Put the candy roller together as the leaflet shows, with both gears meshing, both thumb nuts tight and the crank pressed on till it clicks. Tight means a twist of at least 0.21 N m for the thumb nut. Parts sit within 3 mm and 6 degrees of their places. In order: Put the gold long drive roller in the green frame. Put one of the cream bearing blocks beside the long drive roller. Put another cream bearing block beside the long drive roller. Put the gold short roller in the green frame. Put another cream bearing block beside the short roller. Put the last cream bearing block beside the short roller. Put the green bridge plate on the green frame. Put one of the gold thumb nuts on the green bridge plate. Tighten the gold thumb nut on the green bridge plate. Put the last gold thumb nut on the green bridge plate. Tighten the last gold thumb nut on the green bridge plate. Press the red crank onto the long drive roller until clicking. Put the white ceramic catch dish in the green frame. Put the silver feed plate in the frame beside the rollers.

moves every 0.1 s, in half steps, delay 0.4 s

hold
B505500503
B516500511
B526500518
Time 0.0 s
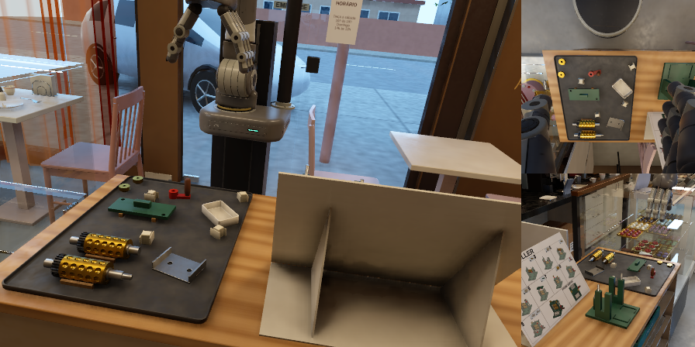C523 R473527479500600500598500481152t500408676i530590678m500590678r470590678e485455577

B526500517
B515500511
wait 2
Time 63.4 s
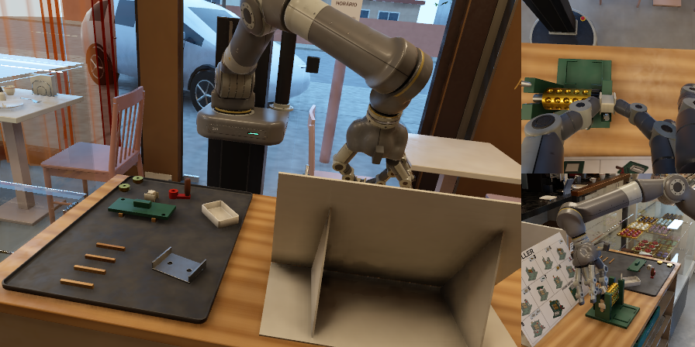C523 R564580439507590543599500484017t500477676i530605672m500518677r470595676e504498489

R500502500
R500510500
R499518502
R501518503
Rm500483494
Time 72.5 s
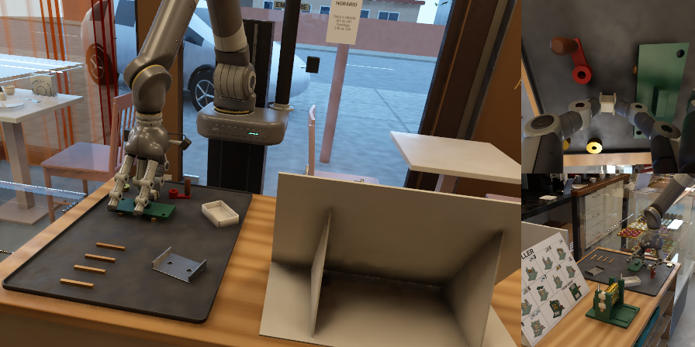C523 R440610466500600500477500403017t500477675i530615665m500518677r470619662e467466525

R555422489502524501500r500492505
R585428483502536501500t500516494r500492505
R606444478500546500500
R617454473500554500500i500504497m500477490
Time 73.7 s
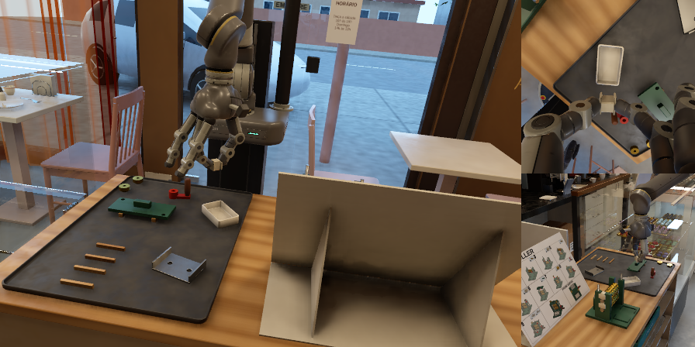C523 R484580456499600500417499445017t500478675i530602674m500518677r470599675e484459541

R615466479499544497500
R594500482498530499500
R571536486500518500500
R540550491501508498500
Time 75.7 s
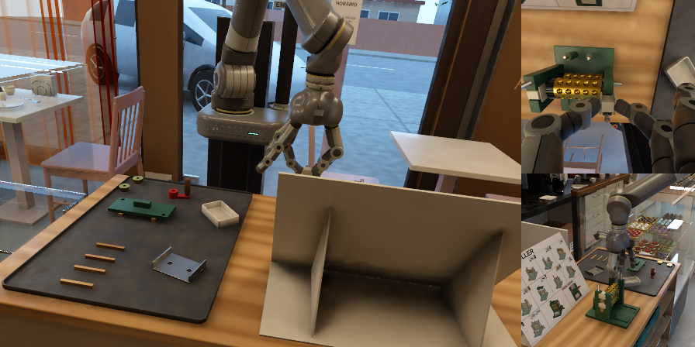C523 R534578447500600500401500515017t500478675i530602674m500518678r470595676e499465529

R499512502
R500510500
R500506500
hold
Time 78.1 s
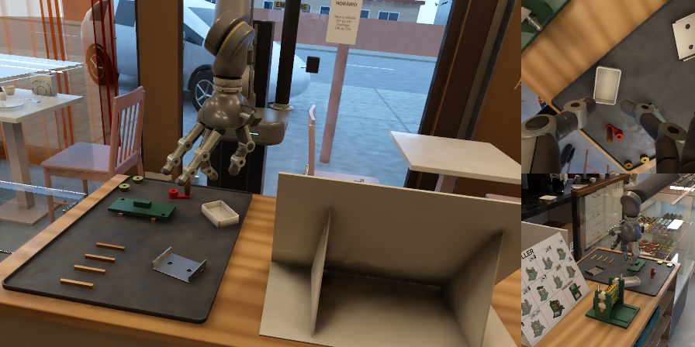C523 R484585448501600499428500431033t500471675i530623659m500527678r470625657e484462532

R388530503499458502500i500504496
R413522504499474502500
R446514501499490502500e469510491
R475506499
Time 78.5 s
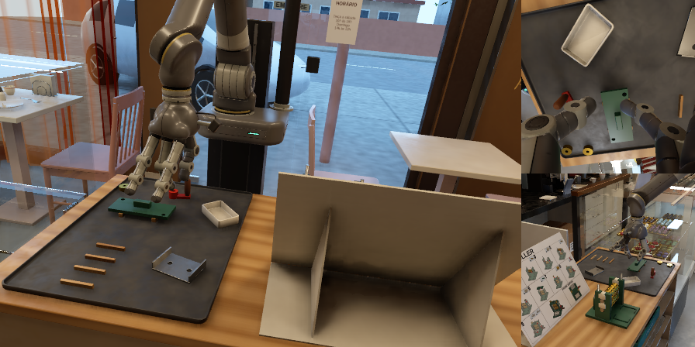C523 R457592448501600499469500405033t500471675i530622659m500527678r470625657e475464527

hold
hold
R502500501500500500500
hold
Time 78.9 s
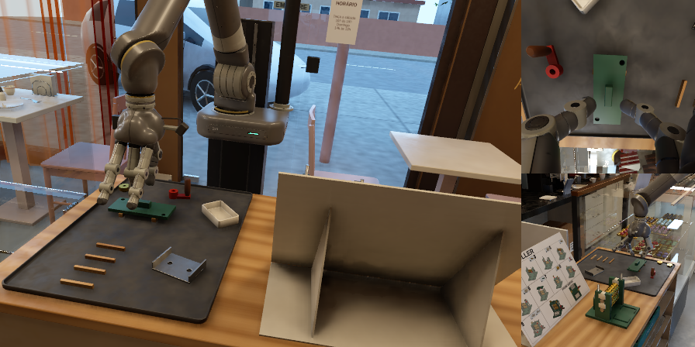C523 R441596448501600499485500401033t500471675i530622659m500527678r470625657e466467524

Rt500502501i500503498m500497500
R500506500t500504501m500495500
R498518499t500504500
R498530499502500501500t500506498i500499500m500491497r500499501
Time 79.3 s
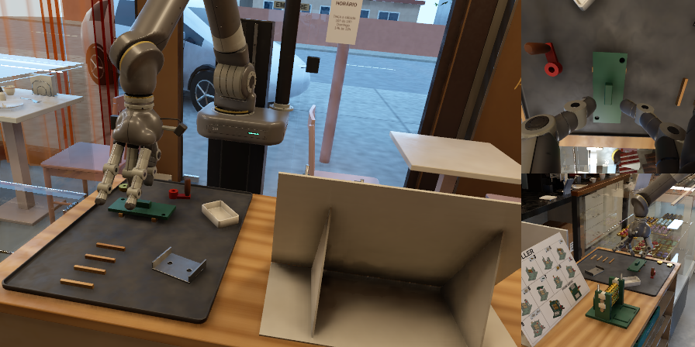C523 R440597448500600499485499401033t500471675i530622659m500527678r470625657e465468524

R498538499t500502500i500501499m500499500r500500499
R498536499t500501500
R498528499
R498516499r500503497
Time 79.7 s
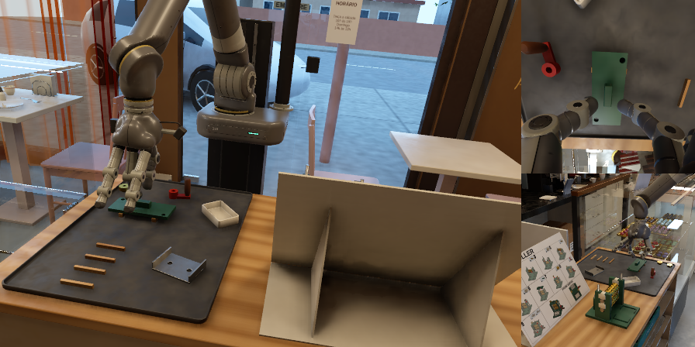C523 R440599448500600500485500401026t500474676i530624657m500523678r470625657e464468522

Rr500503497
Rr500503497
hold
Rt500502500m500497500r500506495
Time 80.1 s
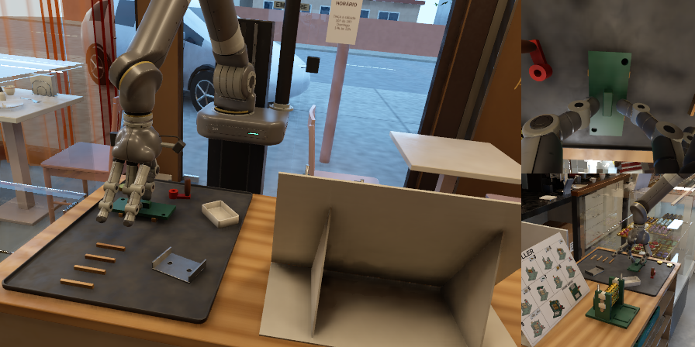C523 R440606448500600500485500401023t500476676i530625656m500522678r470620661e463471518

Rt500504500m500495500
Rt500504500m500495500
Rt500504500m500495500
Rt500504500m500495500r500501499
Rt500504500m500495500
Rt500500501m500499500
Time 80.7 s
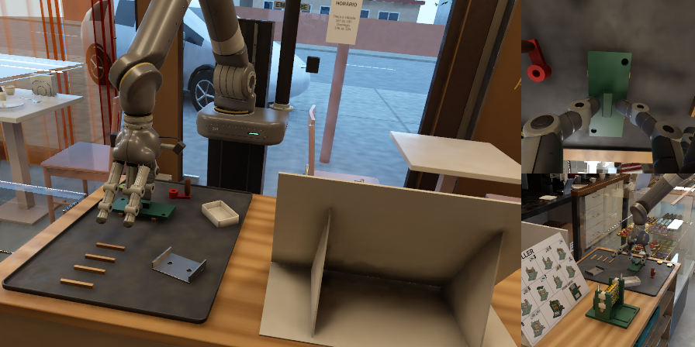C523 R440607448500600500485500401019t500477676i530625656m500520678r470622659e463471518

R500498500t500508497i500497503m500486494r500499501
Rt500519491i500493506m500470484r500496503
R500496500500498500500t500529484i500493506m500457473r500493506
R500490500t500528485i500492506m500459474r500492506
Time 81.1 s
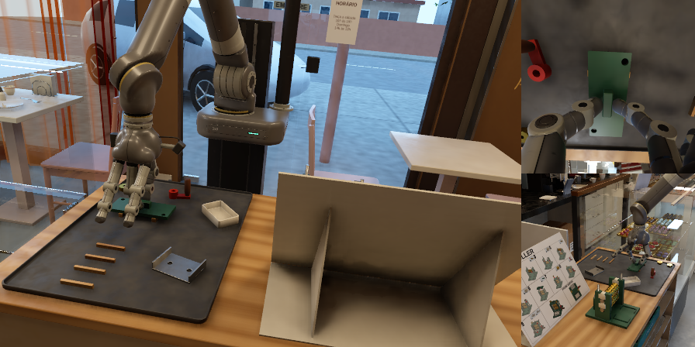C523 R440606448500600500485500401011t500481676i530625656m500515679r470624658e463471518

R499486502t500528485i500492506m500458474r500492506
R500484500i500492506r500492506
R500482500t500527486i500492505r500492505
R502474501i500492505r500492505
R521450501i500492505
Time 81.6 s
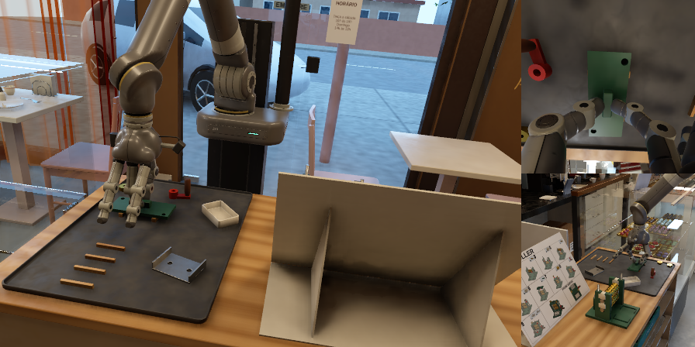C523 R440606448500600500486500401007t500483675i530618663m500513678r470617663e463471518

R548424498i500492505r500493504
R581424496i500492505
R606444497
R619456495r500497501
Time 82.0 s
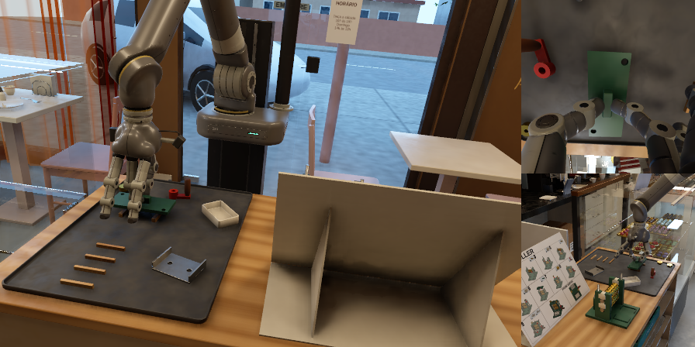C523 R440602448500600500486500401007t500483675i530608669m500513678r470607670e464470520

R621456496
R621456496i500500499r500497501
R618458497r500496502
R618458497i500499500
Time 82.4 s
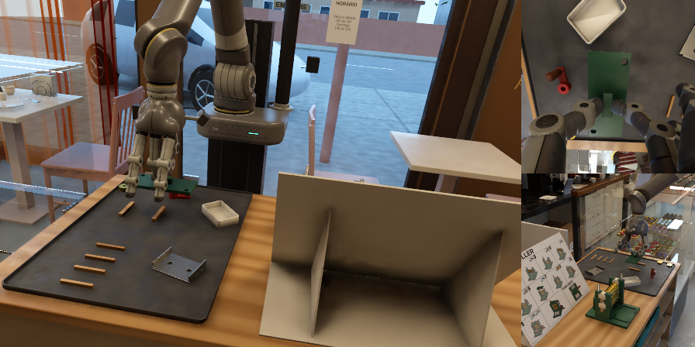C523 R453589448500600500486500401007t500483675i530600675m500513678r470601674e472464528

R618458497i500497501
R618456497
R617454496501502498500
R619456495
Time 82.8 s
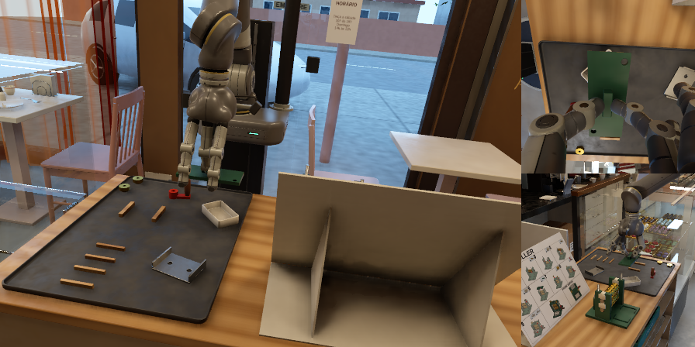C523 R483579447500600500486500401007t500483675i530597675m500513678r470597675e480462533

R620458493
R620458493
R617458495
R606480497
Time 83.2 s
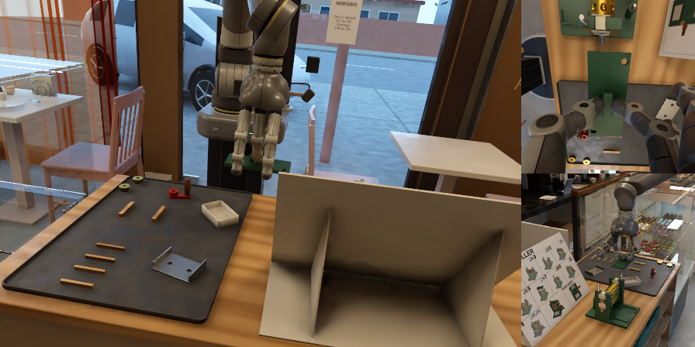C523 R509570446500600500485500401007t500483675i530595676m500513678r470595677e486461534

R589512497
R555532497
R520536499
R499522502498500499500
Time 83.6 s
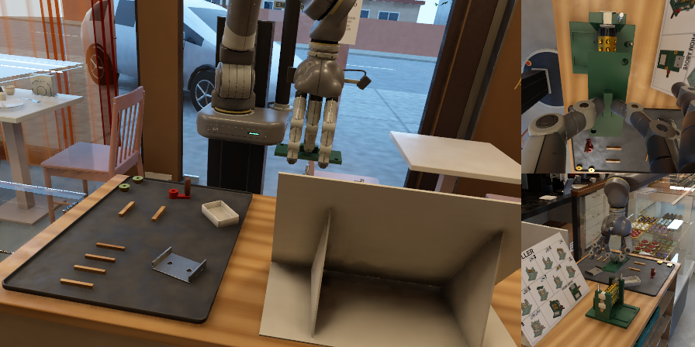C523 R536561445500600501485501401007t500483675i530595676m500513678r470595677e493464529

R495506502
hold
hold
hold
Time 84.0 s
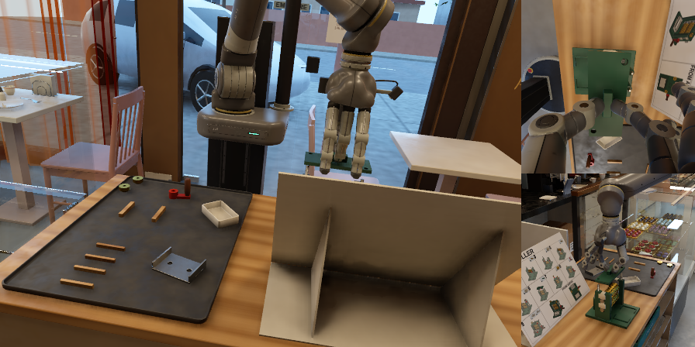C523 R549567444500600501485501401007t500483675i530595676m500513678r470595677e498467523

hold
R500498500498500499500
R502502501494500500500
R501506503491500501500
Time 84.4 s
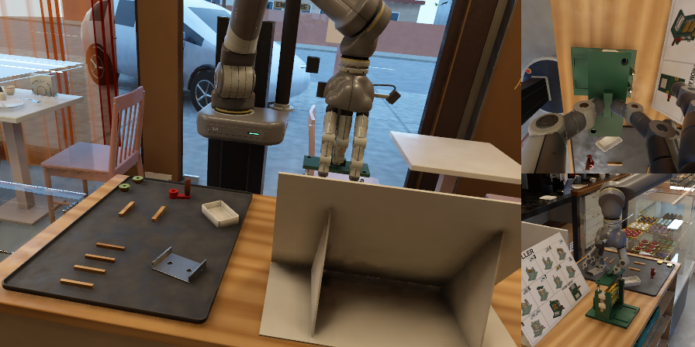C523 R549568444500600500485500401007t500483675i530595676m500513678r470595677e498467523

R499508504493500502500
R497508501
R498506499
R500506500
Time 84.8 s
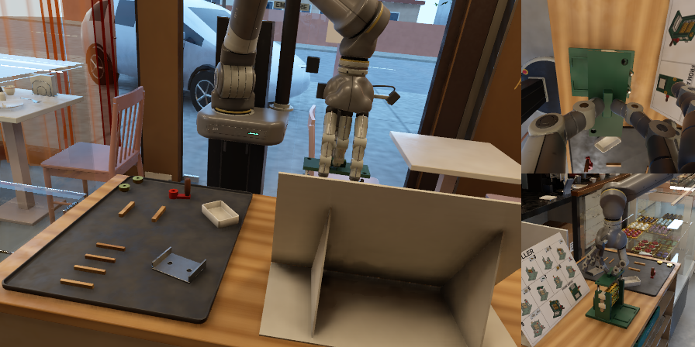C523 R549569444500600497485497401007t500483675i530595676m500513678r470595677e498467524

R500508500
R500508500
R500506500
R499506502
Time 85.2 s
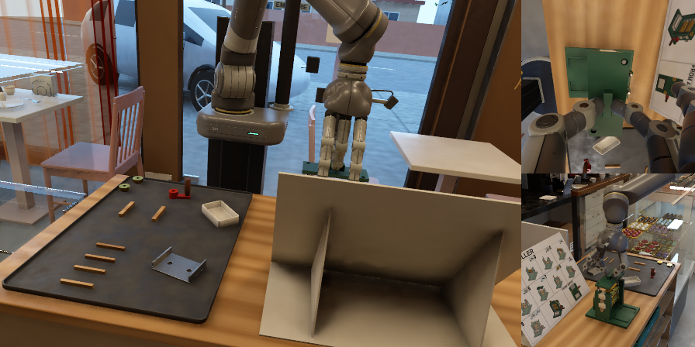C523 R549572444499600495485495401007t500483675i530595676m500513678r470595677e498466525

R499508502
R499508502
R500506500
R500506500
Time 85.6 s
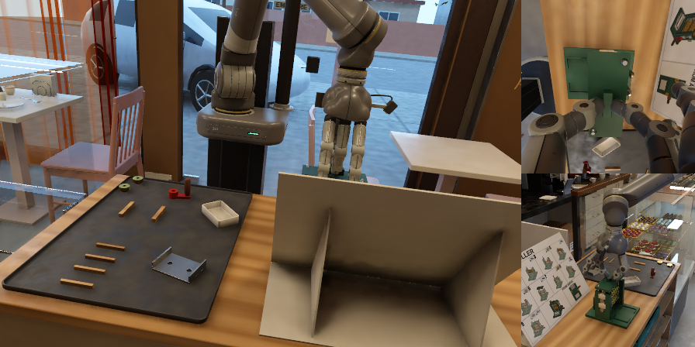C523 R549574444499600495485495401007t500483675i530595676m500513678r470595677e498467524

R500506500
R499506502
hold
hold
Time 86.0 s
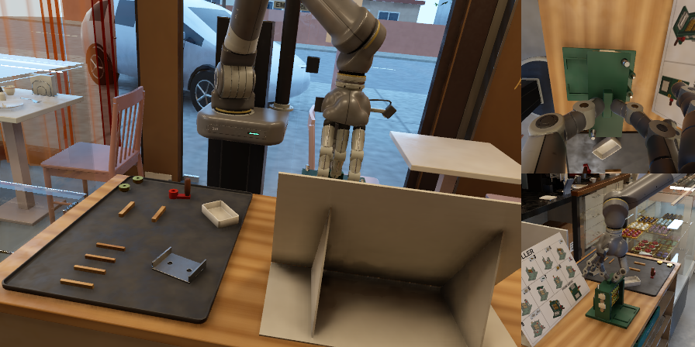C523 R549577444499600495485495401007t500483675i530595676m500513678r470595677e499467523

R500496500
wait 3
R500502500t500521491m500467482
R500504500t500507497m500488495
Rt500499500m500501500
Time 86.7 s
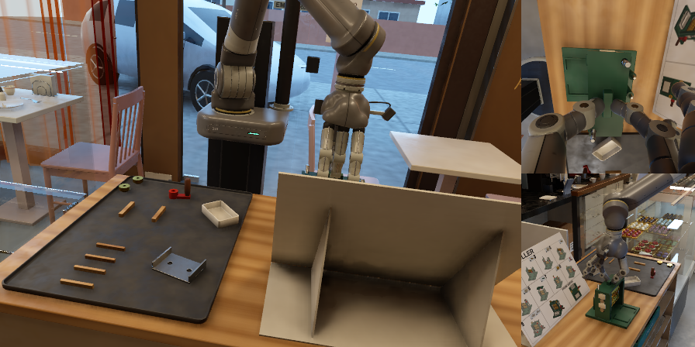C523 R549577444499600495485495401007t500483675i530595676m500513678r470595677e499468523

R500500500t500498500m500502500
R499486502t500497500m500502500
R495470502t500496500m500503500
R465456508500498500500t500492500i500514493m500509499r500515492
R431458515t500495501i500520489m500508500r500522487
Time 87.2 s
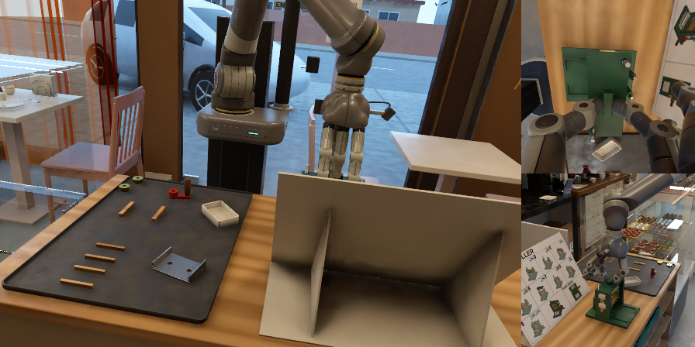C523 R549577444499600495485495401009t500482675i530595676m500514678r470595677e499468523

R402486523502496501500i500522486m500505500r500522486
R390518527502494501500t500499501i500516489r500514490
R385532528503494499500t500499500i500511491r500509492
R383532529503494499500r500506495
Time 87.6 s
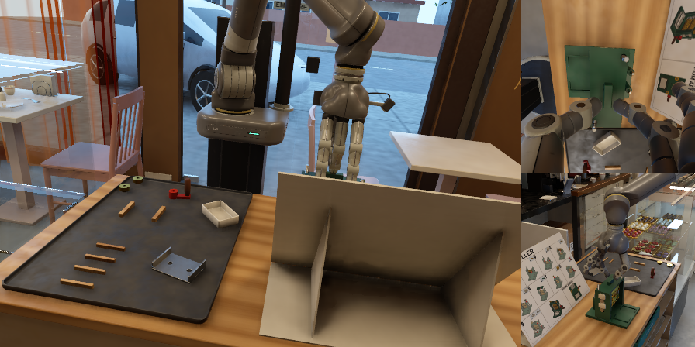C523 R546572445499600495486495401018t500478675i530597675m500519678r470598675e497465526

R383530529504494501500i500502498r500504496
R383530527504494501500i500503497
R386532526502494501500i500503497r500501499
R383532527502494501500i500503497
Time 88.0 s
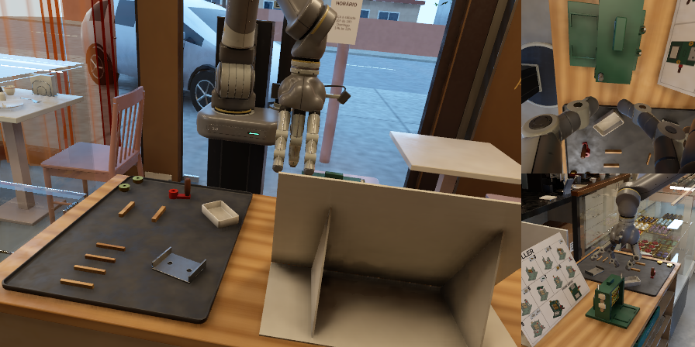C523 R522573451500600495490495401026t500474676i530622659m500524678r470620661e489460536

R383532529502494501500i500503497
R385532528501494503500i500506494
R385532528501494503500
R383534529504492501500
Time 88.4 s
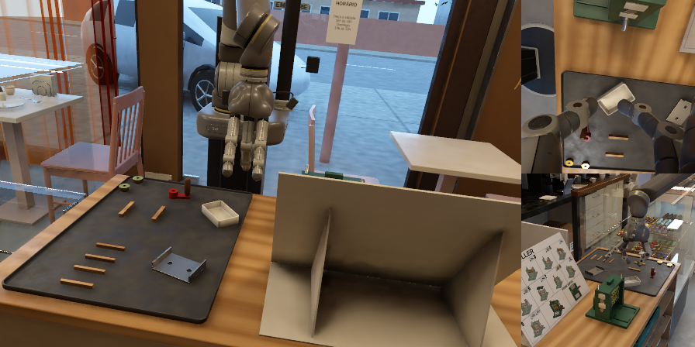C523 R496580457500600497495497400026t500474676i530619662m500524678r470624657e484459542

R381532526502494501500
R381532526502494501500
R383532529501494503500
R385532528501496503500
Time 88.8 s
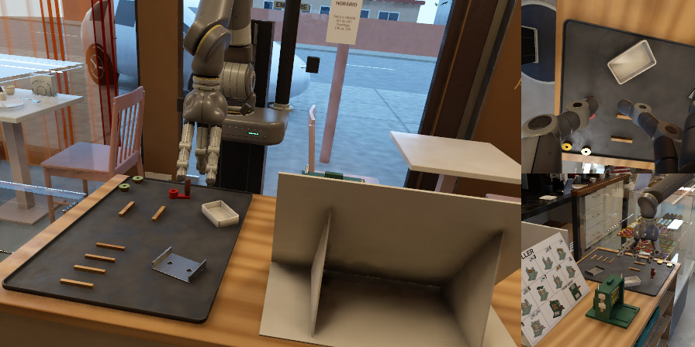C523 R474586462500600498499498400026t500474676i530618663m500524678r470625657e479459543

R387530528501498503500
R397526526501498503500
R425518519
R453510510499498502500
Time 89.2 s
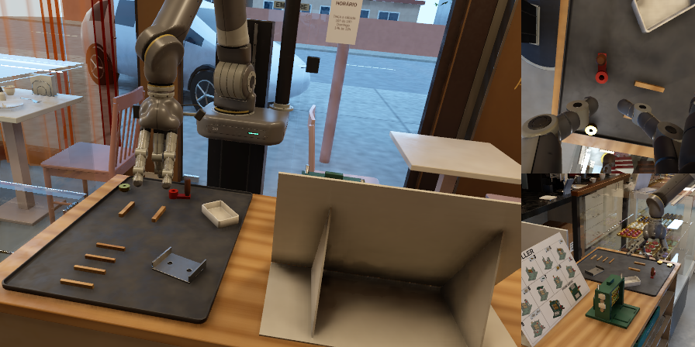C523 R447594468501600499505499400026t500474676i530619662m500524678r470625657e471460538

R479504505
hold
R500500500
hold
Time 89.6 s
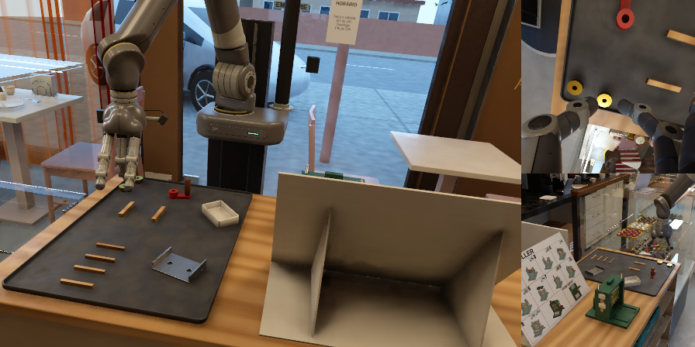C523 R424600474500600500507500400026t500474676i530619662m500524678r470625657e463464534

R500502500t500495500m500505500
R502510501t500494500m500506500
R502522501500502500500
R502534501m500503500
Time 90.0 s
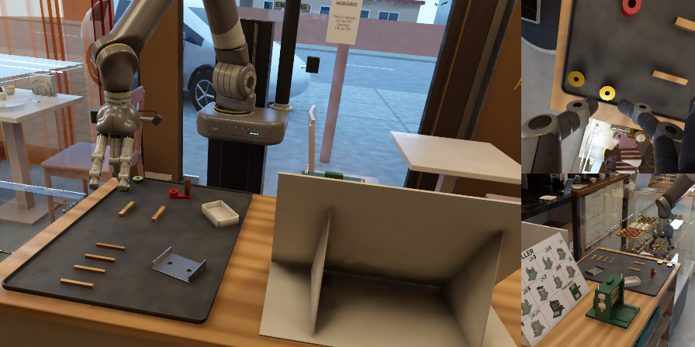C523 R419601475500600500508500400026t500474676i530619662m500524678r470625657e461464533

R501540503
R501534503
R502524501
R502512501
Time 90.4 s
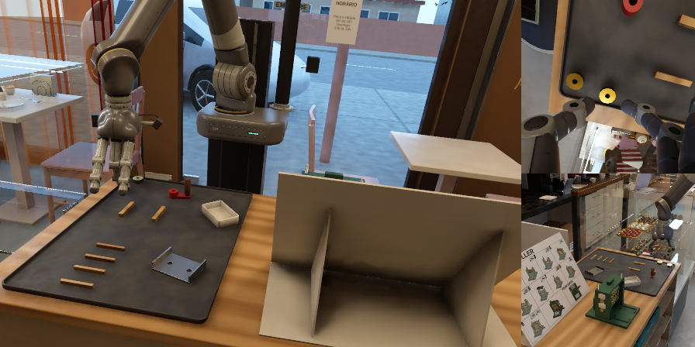C523 R420605475500600500507500400037t500469676i530619662m500529678r470625657e461465532

hold
R500502500
hold
Rt500503500m500497500
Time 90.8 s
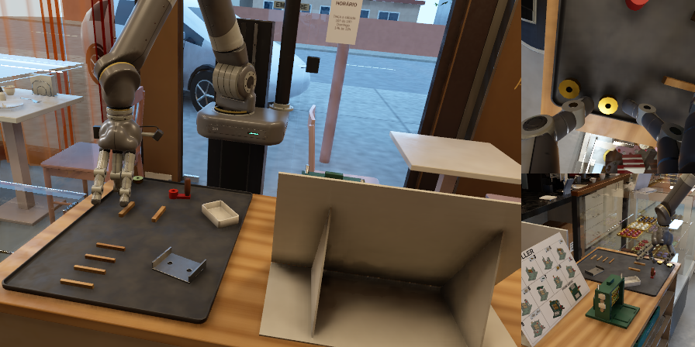C523 R420611475500600500507500400039t500468676i530619662m500530678r470625657e458467528

R500500500t500504500m500496500
R498500499501502498500
Rt500504500m500496500
R500500500500500500500t500504500m500496500
Rt500504500m500496500
R500500500t500501500m500500501
Rt500510497i500504496m500484495r500497503
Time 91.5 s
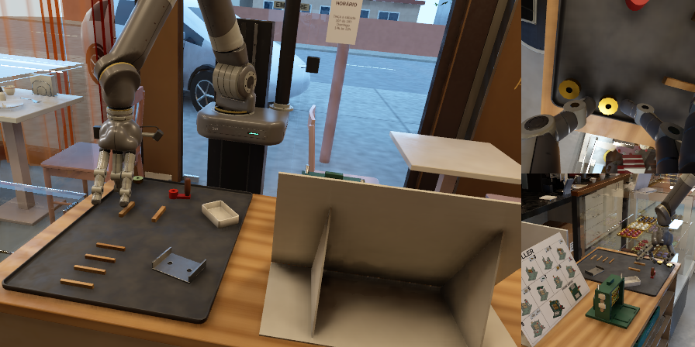C523 R420611476500600500507500400034t500470675i530619662m500527678r470625657e458467528

Rt500520492i500501500m500469486r500493506
Rt500523490i500496503m500466483r500493506
Rt500517494i500493505m500475489r500492506
R500498500i500492506m500476490r500492506
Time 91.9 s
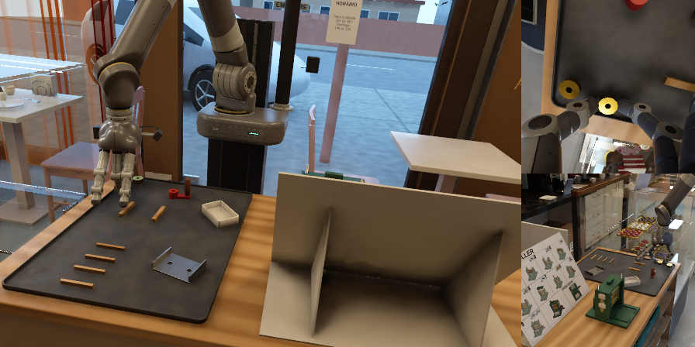C523 R420611476500600500507500400026t500474675i530619662m500523678r470625657e458467528

R500494500t500516495i500492505r500492506
R500480500i500492505m500477491r500492505
R504464500500496500500t500515495i500493504m500478491r500492505
R527438495500480500500t500513495i500493504m500479491r500492505
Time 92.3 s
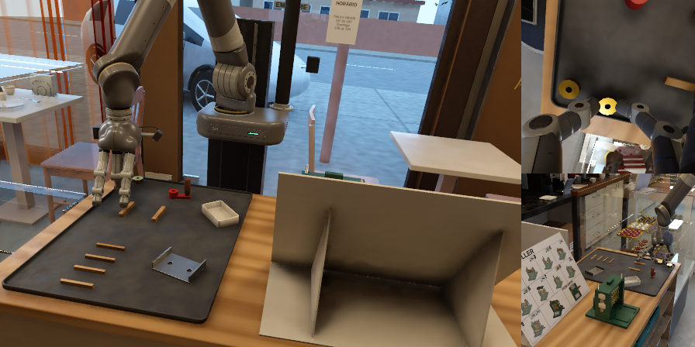C523 R420611475500600500507500400020t500477674i530615665m500520677r470618663e458467528

R554420488500464500500t500512496i500494503m500481493r500492505
R585430483500446500500t500511496i500495503m500483493r500493504
R611450477500430500500t500510497i500496502m500484494r500496502
R618460476500422500500t500509497i500496502
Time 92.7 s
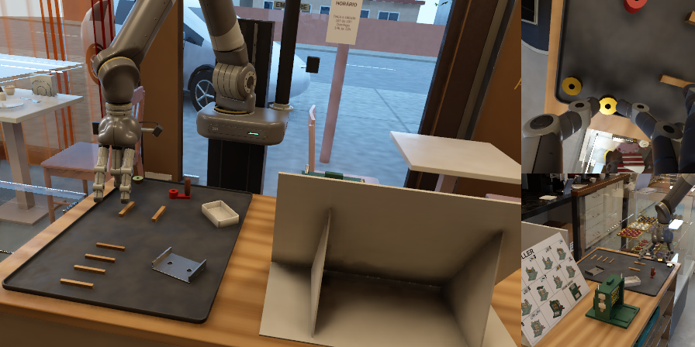C523 R420607475500600500508500400020t500477675i530606671m500520677r470607670e459466530

R616460475501416498500i500498501m500485494r500498500
R611462477501412498500i500498501m500485495
R606464478501412498500t500509497m500486495r500497501
R604466479501414498500i500499500r500497501
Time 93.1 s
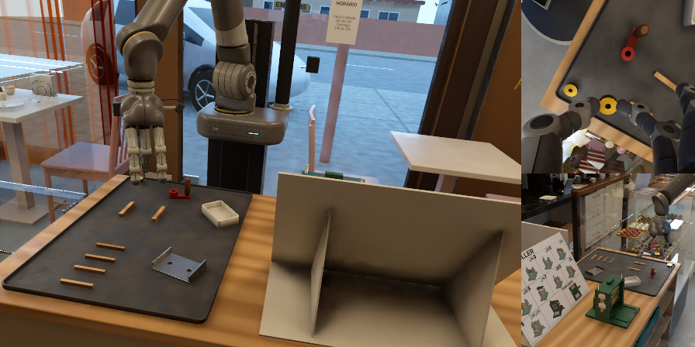C523 R437592472500600499546500411021t500477675i530599675m500521677r470599675e470460541

R600466478500414500500t500508497
R600466478500414500500i500499500m500487495
R600466478501414498500i500499500
R600466478501412498500
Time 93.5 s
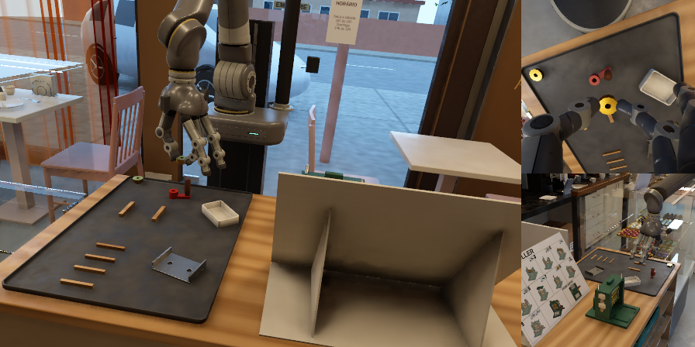C523 R462584467500600499591500458021t500477675i530597676m500521678r470597675e476458547

R602468478501414498500
R608464478501414498500
R613460476498416499500
R616458475498422499500
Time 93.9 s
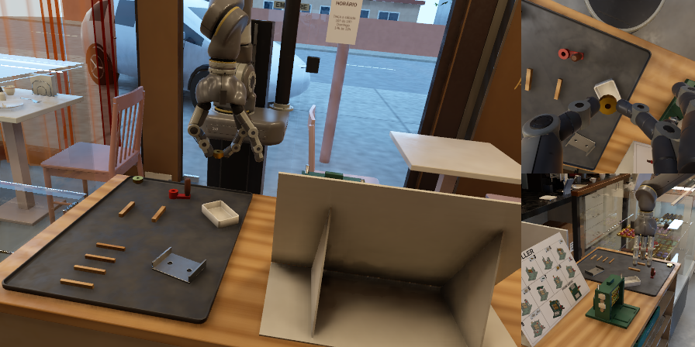C523 R485576462500600499597500524021t500477675i530595676m500521678r470594676e480457548

R615464477501432498500
R604490479501448498500
R588518482499464497500
R553534490498482499500
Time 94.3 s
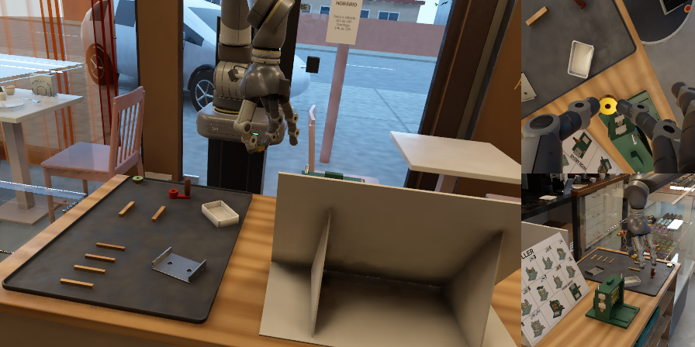C523 R509568457500600500561500579021t500477675i530595676m500521678r470594676e482458544

R516536497
R500522500
hold
hold
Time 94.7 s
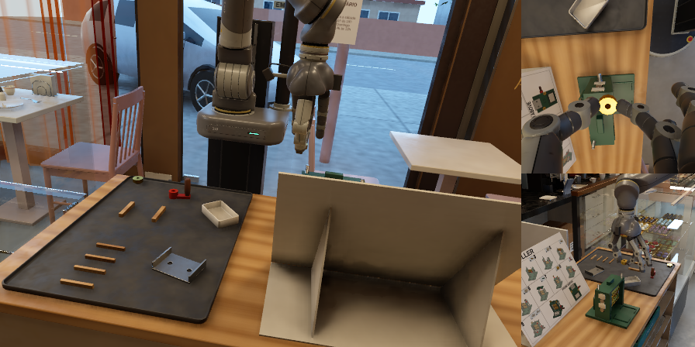C523 R532565452501600500523500597021t500477675i530595676m500521678r470594676e485462532

hold
R497502501501500498500
R499506502
R499508502
